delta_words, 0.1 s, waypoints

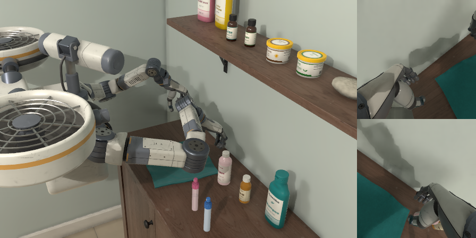R 122 822 1204, 3 100 -6, 92 0 38, 44, tips 15 17 124, 21 76 125, 4 77 125, -12 78 122, -27 80 109. L 0 778 1426, -1 100 0, -92 -1 -38, 45, tips 15 -17 124, 21 -76 125, 4 -78 125, -12 -78 122, -27 -80 109. Camera 936, 0 51 86, 100 0 0

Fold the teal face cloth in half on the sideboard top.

R right 2 down 29 near 6 tipaway 0 open 1t500499500i500500500m500500500r500500500l500499500 L right 33 down 56 near 21 cw 2 open 1t500501500i500500500m500500500r500500500l500501500
